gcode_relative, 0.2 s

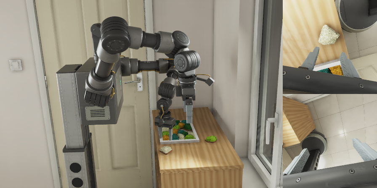R 449 -447 433, 0 0 -100, 0 -100 0, 110. L 369 104 81, 0 1 -100, -88 48 0, 53. Base. Camera 344 -1633 895, -6 95 -30, 100 4 -5

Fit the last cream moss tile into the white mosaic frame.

T1 G91 G1 X0.0 Y-0.3 Z-0.1
T2 G91 G1 X-5.0 Y-19.4 Z-2.9 A-0.2 B0.0 C-5.4 S52.8
